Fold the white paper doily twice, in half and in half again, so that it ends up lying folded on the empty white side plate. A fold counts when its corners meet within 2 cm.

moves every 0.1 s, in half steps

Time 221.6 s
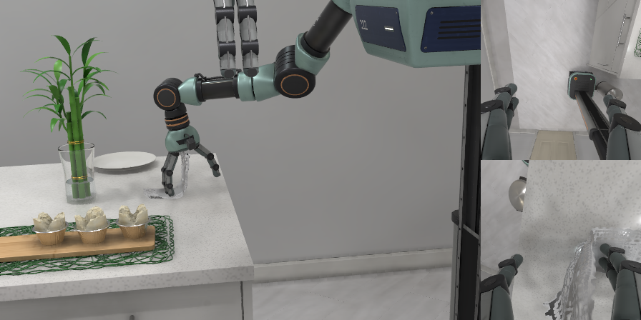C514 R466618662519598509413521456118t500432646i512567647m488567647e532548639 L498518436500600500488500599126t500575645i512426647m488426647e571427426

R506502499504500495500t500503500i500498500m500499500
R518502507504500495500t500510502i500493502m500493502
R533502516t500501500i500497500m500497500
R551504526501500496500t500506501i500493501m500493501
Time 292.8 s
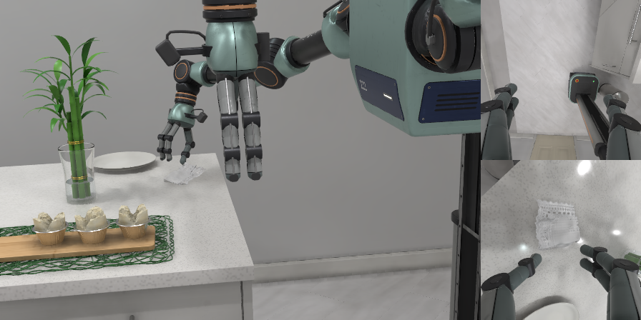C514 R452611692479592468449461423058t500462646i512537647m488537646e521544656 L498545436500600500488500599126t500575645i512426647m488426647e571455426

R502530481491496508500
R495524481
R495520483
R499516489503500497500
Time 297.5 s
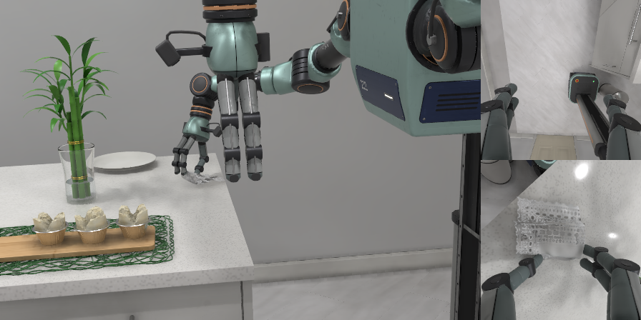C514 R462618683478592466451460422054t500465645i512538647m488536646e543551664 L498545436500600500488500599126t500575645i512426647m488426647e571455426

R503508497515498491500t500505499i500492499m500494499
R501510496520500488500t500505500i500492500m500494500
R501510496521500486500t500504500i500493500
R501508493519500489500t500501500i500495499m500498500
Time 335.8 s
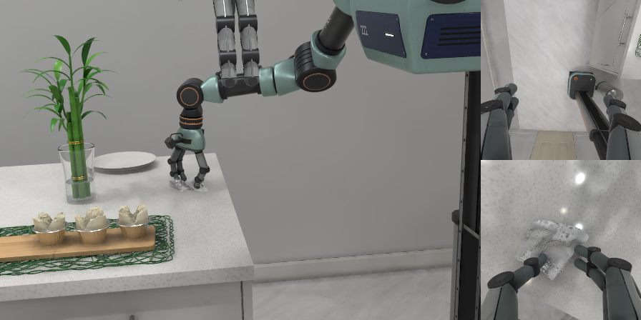C514 R463621670490599509424487564040t500471645i512528647m488528647e545547650 L498520436500600500488500599126t500575645i512426647m488426647e571430426

R511504493500538500500i500498500
R511504493500538500500t500498501
R509502495505530504500i500498500
R508498493514516511500
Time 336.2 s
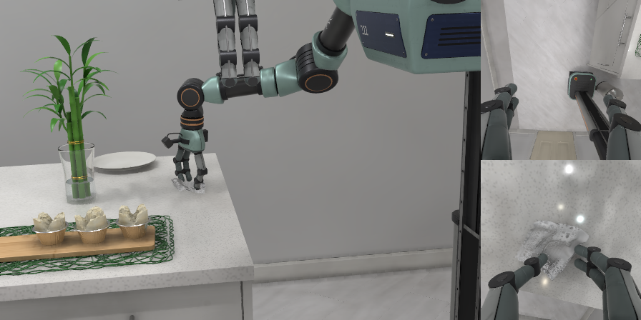C514 R464621670492599512443486581039t500471646i512528647m488528647e546547649 L498520436500600500488500599126t500575645i512426647m488426647e571430426

R508496493525504517500t500496501i500501500m500502500
R507496495529500521500i500501500
R505494497529500521500t500493500i500504500m500503500
R505496497528500520500t500493500
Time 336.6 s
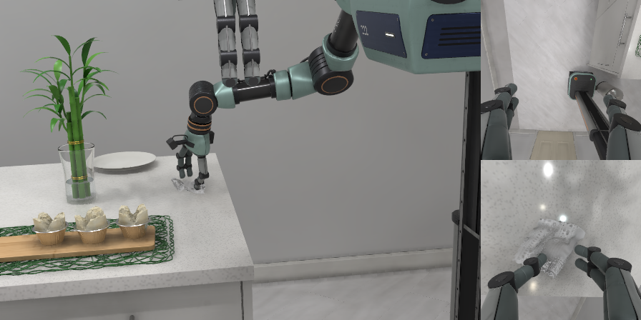C514 R465619669480593531448463577043t500469646i512529647m488530647e555549650 L498520435500600500488500599126t500575645i512426647m488426647e571430426

R504496498528500520500t500492500i500504500m500504500
R504496498526500519500t500492500
R504498498517500514500
R503500500509500508500
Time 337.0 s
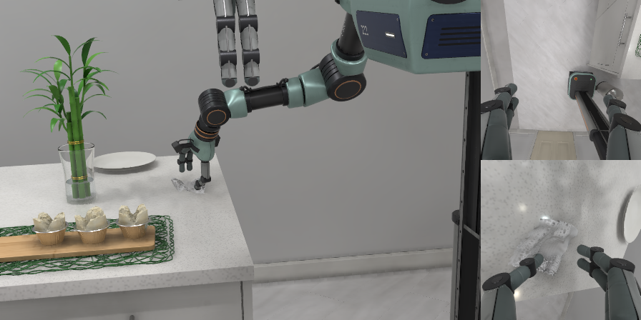C514 R465617668469583547454444569051t500464645i512533647m488533647e561553647 L498520435500600500488500599126t500575645i512426647m488426647e571430426

hold
Rt500496501
Rt500497501
hold
R502502501
R502502501500492500500t500498501
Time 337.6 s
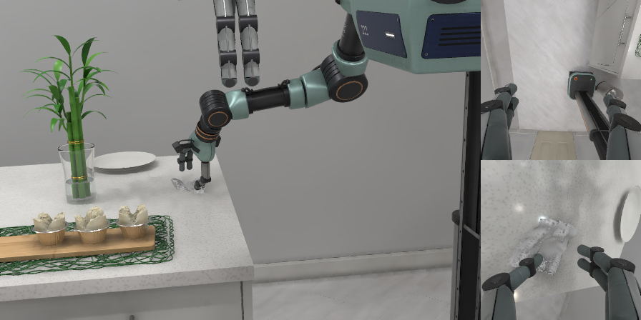C514 R465617668468582548454443568052t500464645i512533647m488533647e561553647 L498520436500600500488500599126t500575645i512426647m488426647e571430426

R498502499500478500500
R498502499500466500500
R498502499500462500500t500498501
R500502497499462502500
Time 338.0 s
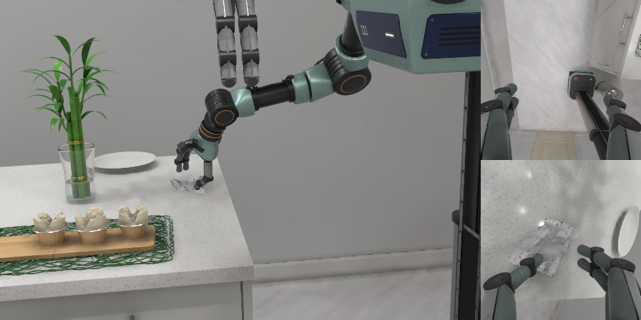C514 R464617668460582540441443557051t500465646i512533647m488533647e564549652 L498520436500600500488500599126t500575645i512426647m488426647e571430426

R498502496499462502500t500498501
R498502496500462500500
R498502496500462500500t500498500
R500500497499464502500
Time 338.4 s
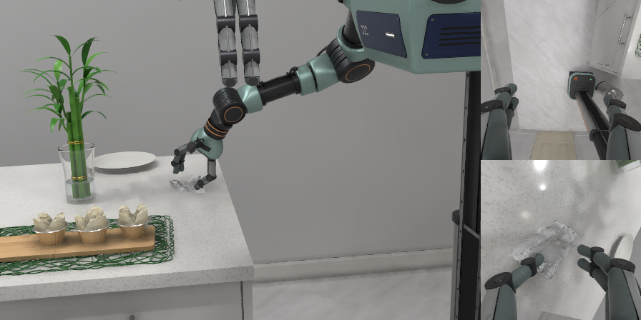C514 R463617666450582528428443539050t500465646i512533647m488533647e567542657 L498520436500600500488500599126t500575645i512426647m488426647e571430426

R500502497499462502500
R501502496500462500500
R501500496500462500500
R501500496500462500500
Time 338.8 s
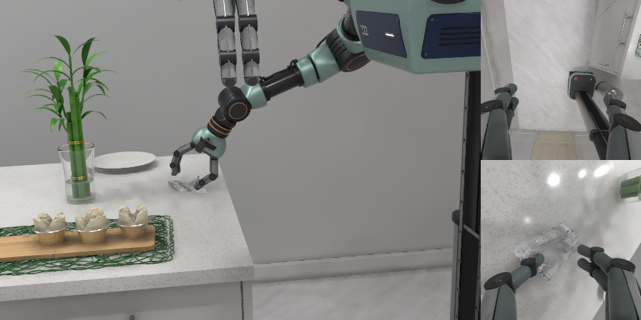C514 R462617665445582513420443518050t500466646i512533647m488533647e567536662 L498520436500600500488500599126t500575645i512426647m488426647e571430426

R501500496500462503500
R501500496500472503500
R501500498500486500500
hold
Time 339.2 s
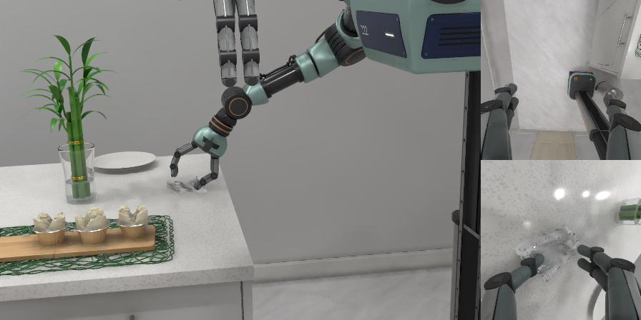C514 R462617664443582502418443502050t500466646i512533647m488533647e567534663 L498520436500600500488500599126t500575645i512426647m488426647e571430426

hold
R501500498500486497500t500496500i500502500m500501500
R500500497499472494500
R499500494501468496500
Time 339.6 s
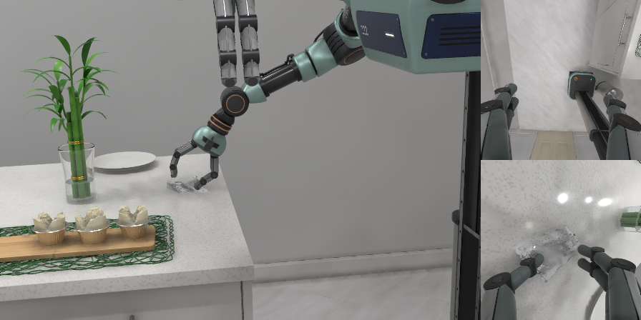C514 R462617663445584496417445494051t500465645i512534647m488534647e565533664 L498520436500600500488500599126t500575645i512426647m488426647e571430426

R499500494501468496500i500499500
R500502497503480490500i500499500
R497506497504494483500t500499500m500499500
R497508497504498475500t500504500i500497500m500496500
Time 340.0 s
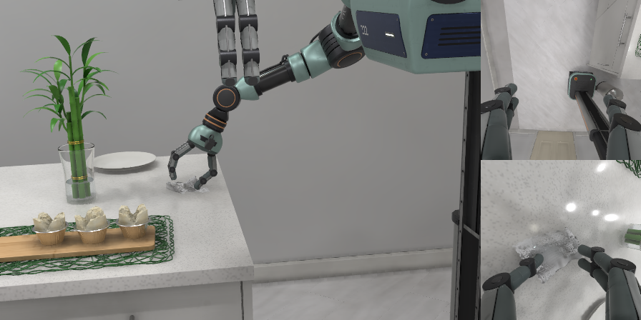C514 R461618662453588490414452481051t500465645i512534647m488534647e562536662 L498520436500600500488500599126t500575645i512426647m488426647e571430426

R497510497507500472500t500501501i500499500m500499500
R496510499507500472500t500503500i500496499m500497499
R496508499507500472500t500498501i500500499m500501500
R497508497506500474500t500497501i500501500m500501500
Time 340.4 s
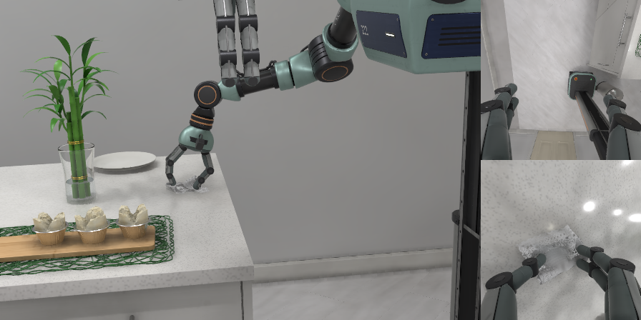C514 R461620662472596493407472478045t500469645i512532646m488531646e553543655 L498520436500600500488500599126t500575645i512426647m488426647e571430426

R498508499506502477500i500500501m500501500
R500508500506502479500i500499501
R500508500507500482500t500496500
R503508500503500490500t500496501m500501501
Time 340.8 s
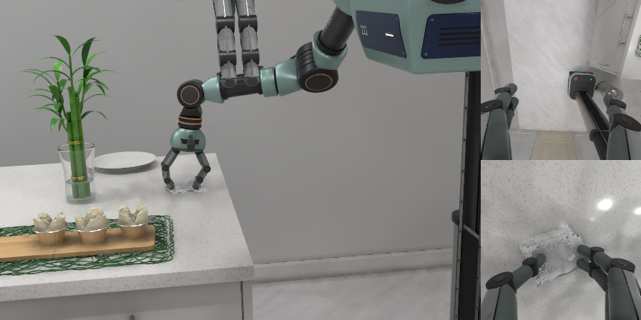C514 R460620662487599497403487478047t500468645i512533647m488531646e545547649 L498520435500600500488500599126t500575645i512426647m488426647e571430426

R504506501i500499500
Rt500496501
hold
R504506501500502497500
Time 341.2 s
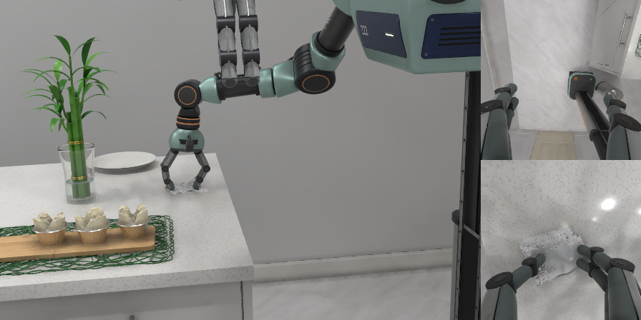C514 R460621662488599497403488478047t500468646i512533647m488531647e544548648 L498520436500600500488500599126t500575645i512426647m488426647e571430426

R503508503502502494500
R503510503502500491500t500495500m500503500
R502510501502500491500
R502512501502500491500m500503501
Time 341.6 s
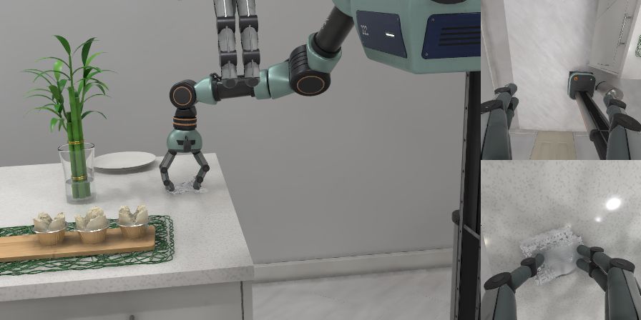C514 R460621661493600498403493477049t500465645i512532647m488531646e541548646 L498520435500600500488500599126t500575645i512426647m488426647e571430426

hold
R506510502501502496500m500504502
hold
hold
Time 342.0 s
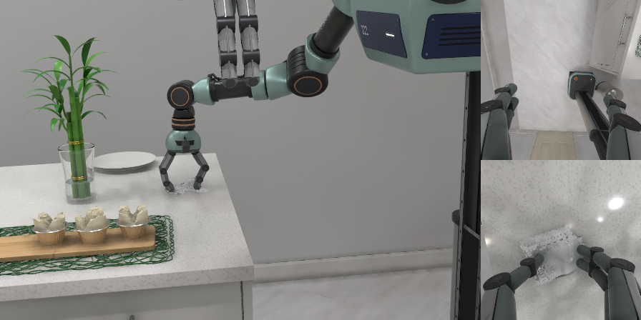C514 R460621661495600499403495478049t500466645i512532647m488531647e539549645 L498520435500600500488500599126t500575645i512426647m488426647e571430426

R507504503498500506500m500504501
R509500505496500515500t500497501m500505501
R509496505494502523500
R509494505493502531500i500501499m500504500
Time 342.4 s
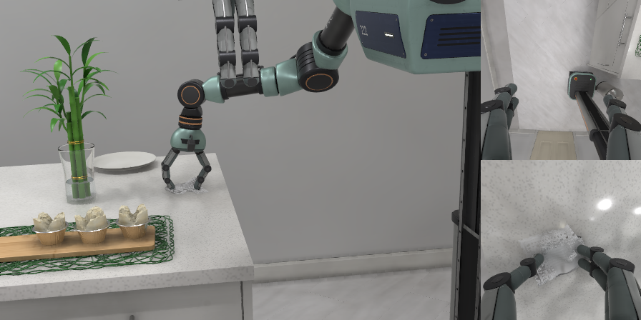C514 R460620662485599497404485478051t500465645i512532647m488534648e546547650 L498520435500600500488500599126t500575645i512426647m488426647e571430426

R509492505491500534500i500501500m500502500
R509492505491500537500t500497501i500502500m500499499
R509492505491500537500
R509494502491498534500
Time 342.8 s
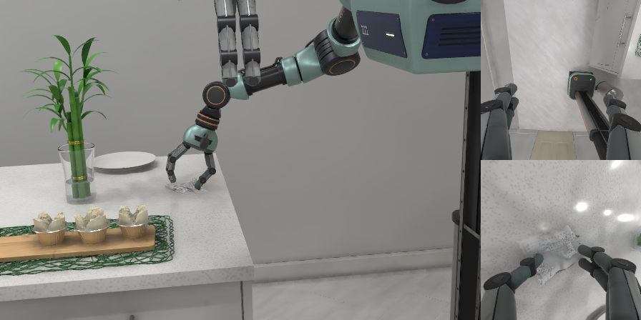C514 R462618662459591491412458479052t500464646i512534647m488535647e559539660 L498520436500600500488500599126t500575645i512426647m488426647e571430426

R506496499492486522500
R504498495497472510500
R502500494499464504500
R503500493499462502500
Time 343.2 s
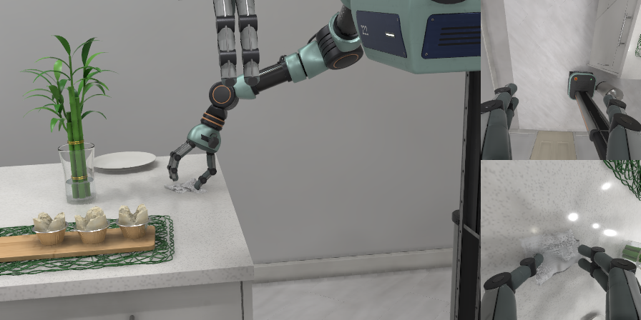C514 R462617661456588480421452463052t500464646i512534647m488534647e561536662 L498520436500600500488500599126t500575645i512426647m488426647e571430426

R503502493500462500500t500498500
R505502494500462500500
R507500495499464502500
R507500495499464502500
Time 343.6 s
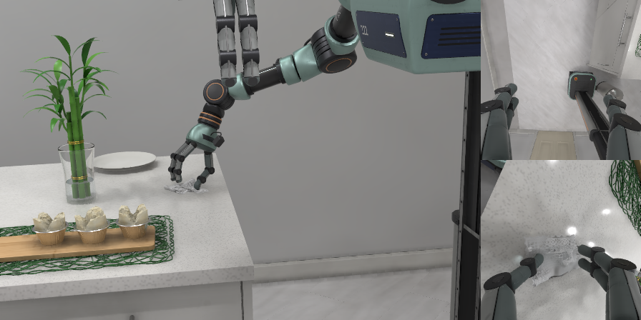C514 R463618659463588470432452445052t500465646i512534647m488534647e557538660 L498520436500600500488500599126t500575645i512426647m488426647e571430426

R508500493499462502500
R507500495500464500500
R505500497500478500500
Rt500497500
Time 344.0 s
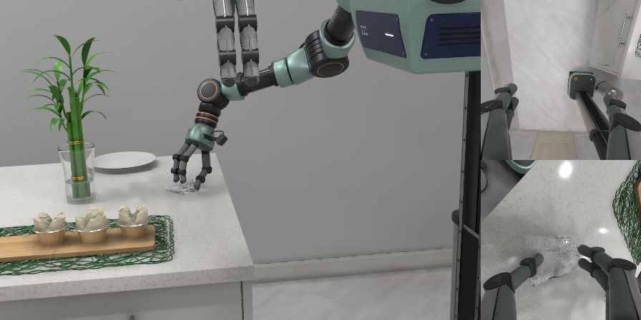C514 R464617658471587461447451431052t500465646i512534647m488534647e553540658 L498520436500600500488500599126t500575645i512426647m488426647e571430426

hold
hold
R501504498508496496500t500502500i500498500m500498500
R501510496516492490500t500507499i500494499m500494499
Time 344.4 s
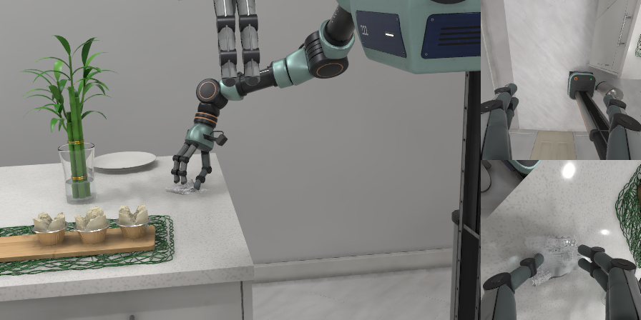C514 R464618658474590464448455427050t500466645i512533647m488534647e552540658 L498520436500600500488500599126t500575645i512426647m488426647e571430426

R499510494524494483500t500502500i500497500m500497500
R498510493529498480500t500508499i500493499m500493499
R497510495529502480500t500497501i500501500m500501500
R497510495528502481500
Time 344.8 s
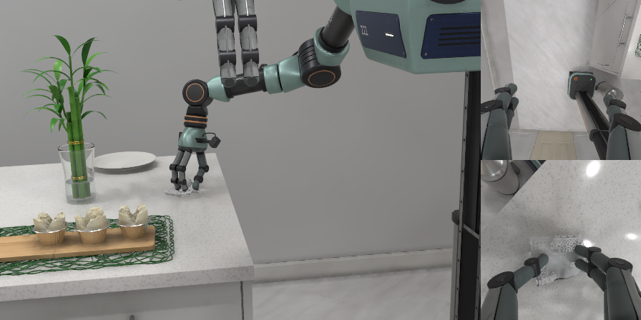C514 R464620657488598482444479420039t500472644i512529646m488530646e547545653 L498520436500600500488500599126t500575645i512426647m488426647e571430426

R498508496525500485500t500493502
R501508498520500488500t500493502i500502501m500502501
R503508500513500490500t500493502i500502501
R503510503508500493500t500493501
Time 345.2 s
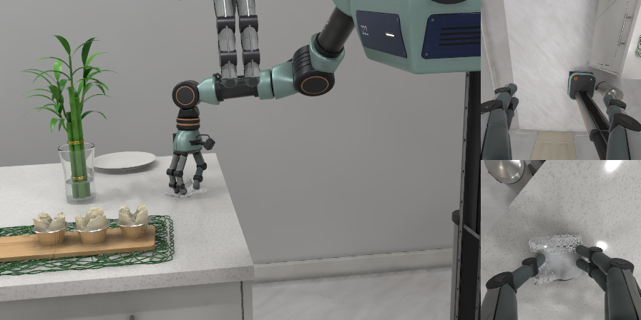C514 R463621657496600494443493418046t500467646i512530646m488531646e543549647 L498520435500600500488500599126t500575645i512426647m488426647e571430426

R503510503i500502501
Rt500497500
R503510503501502498500m500502501
Rt500498500i500503501
R505508504
R505504504493500505500t500499500
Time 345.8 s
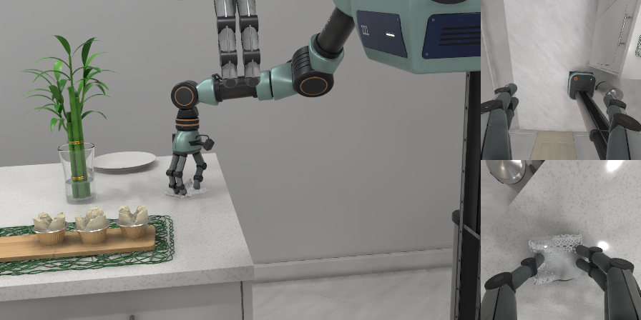C514 R463621657497600495443494418047t500466646i512530646m488531646e542549646 L498520435500600500488500599126t500575645i512426647m488426647e571430426

R506498505487500510500
R506492505483500512500t500499500
R505486504485502509500i500499500
R503476503m500499500
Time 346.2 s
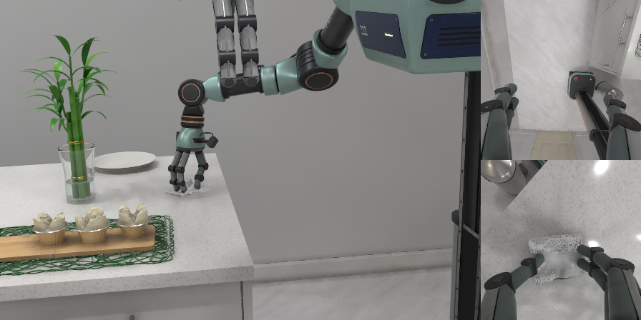C514 R464620657490598485443482420049t500466646i512533647m488532647e546546651 L498520436500600500488500599126t500575645i512426647m488426647e571430426

R501466498503500500500t500501500
R501456496515498491500t500502500
R501448496520500485500t500501500m500499499
R498440496517500488500t500502500
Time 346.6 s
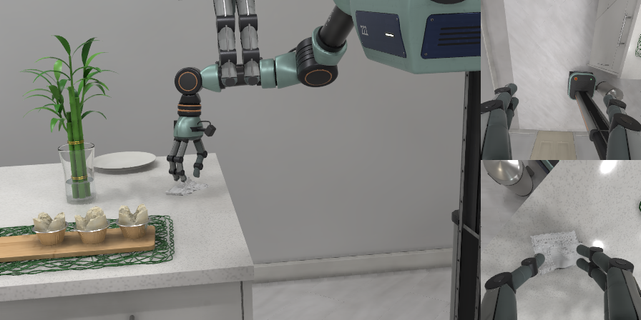C514 R464611657495600493443491419047t500467646i512532647m488531647e545544652 L498520436500600500488500599126t500575645i512426647m488426647e571430426

R501438498512500492500t500501500
R503458500507500495500
hold
hold
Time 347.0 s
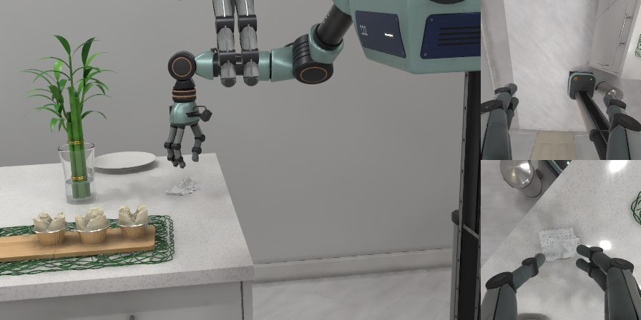C514 R464603657499600499442498418046t500468646i512532647m488531646e544542653 L498520436500600500488500599126t500575645i512426647m488426647e571430426

hold
R504502501500514500500t500501500i500499500
R506506502500530500500t500504499i500496499m500497500
R507508503500538503500t500502500i500497500m500498501
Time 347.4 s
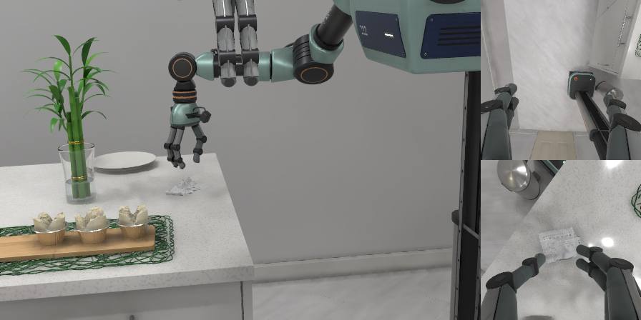C514 R464604657499600499434498425044t500469645i512531647m488531646e544543653 L498520436500600500488500599126t500575645i512426647m488426647e571430426

R507508503500538503500t500503499i500497499m500498500
R507506503499536502500t500501500i500498500m500498500
R507506503499536502500t500503500i500497500m500497500
R507506503499536502500i500498500m500498500
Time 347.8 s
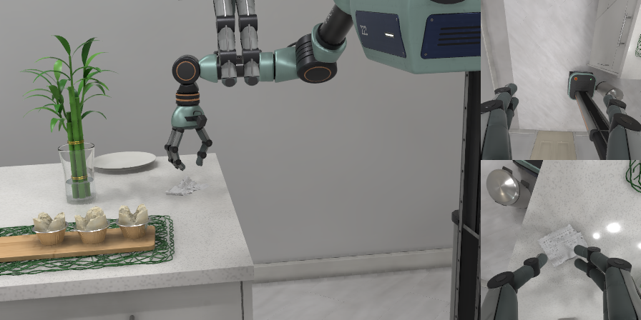C514 R465605658497600499416497445039t500471645i512527646m488528647e546542654 L498520436500600500488500599126t500575645i512426647m488426647e571430426

R509506502499536502500i500498500m500498500
R507506503500536503500
R507506503500536503500t500502500i500497500m500497500
R507506503499536502500i500498500m500498500
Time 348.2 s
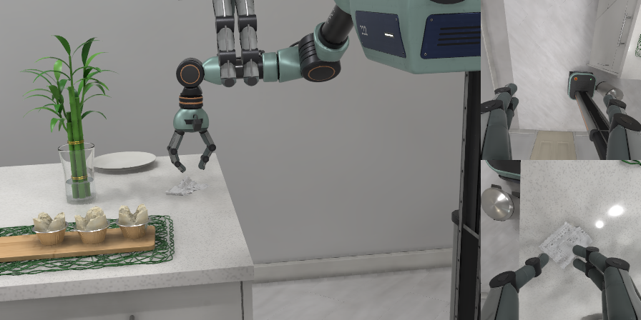C514 R466607659496600500405496470035t500473645i512525646m488526647e548542655 L498520436500600500488500599126t500575645i512426647m488426647e571430426

R507506503499536502500t500503500i500498500m500498500
R507506503499536502500m500498500
R506506502499536502500t500502500i500498500m500497500
R506506502500536500500m500498500
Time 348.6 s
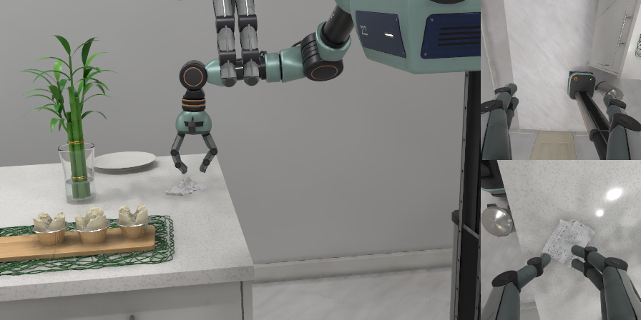C514 R467609660495600500400495497029t500476645i512523646m488523647e549541656 L498520436500600500488500599126t500575645i512426647m488426647e571430426

R507508503502538501500t500502500i500498500m500498500
R507508503500536503500i500498500
R507506503500536503500t500502500m500498500
R509506502499536502500i500498500m500498500
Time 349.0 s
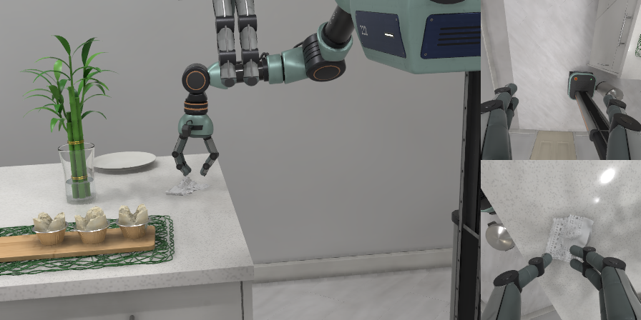C514 R468611661494600502402493520026t500478645i512521646m488521646e551542656 L498520436500600500488500599126t500575645i512426647m488426647e571430426

R506510502499534502500t500502500
R504520501500520500500t500501500
R503532500500508500500t500502500i500498500m500498500
R501534498t500500501i500499500m500499500
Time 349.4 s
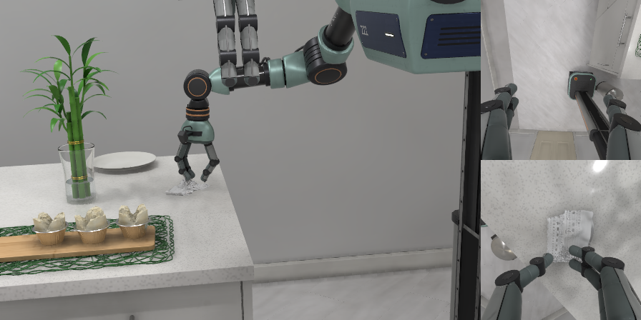C514 R469616661494600503408493540022t500480645i512520646m488519646e551544654 L498520436500600500488500599126t500575645i512426647m488426647e571430426

R503528500m500500501
R503522500m500501500
R503516500t500501500m500499500
R504508498i500499501
